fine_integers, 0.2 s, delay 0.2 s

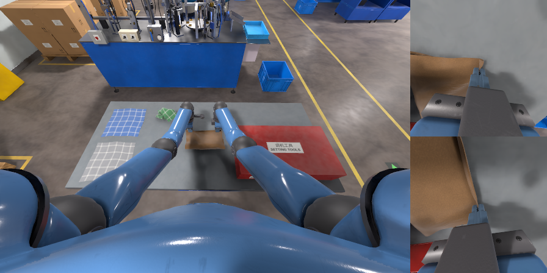R 650 -88 820, 1 -1 -100, 100 0 1, 2. L 650 103 819, 1 0 -100, 100 0 1, 2. Base. Head 0 58. Camera 99 0 1617, 53 0 -85, 0 -100 0
65016,-8818,82008,22138,22152,21,238,64991,10335,81939,22176,22166,189,225,0,0,0,-11,10128

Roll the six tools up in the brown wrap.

65281,-8826,81913,22099,22112,99,0,65219,10335,81797,22183,22172,180,0,9,-3,6,-1,10127
